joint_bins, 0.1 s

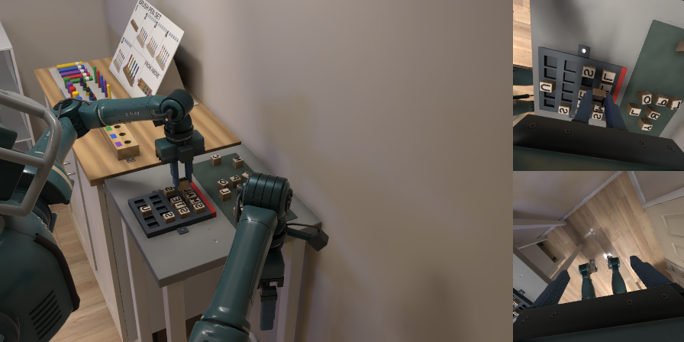R joints 100 18 -72 80 -83 113 -115, 478 -65 169, 0 0 -100, 0 -100 0, 110. L joints 60 86 -43 113 -86 106 -42, 357 425 71, 1 1 -100, 93 36 1, 23. Torso joints 301. Base. Camera 359 -667 837, 14 82 -56, 99 -14 3

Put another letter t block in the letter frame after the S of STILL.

128 128 128 128 128 128 128 255 128 131 129 143 134 126 142 32 128 128 128 128
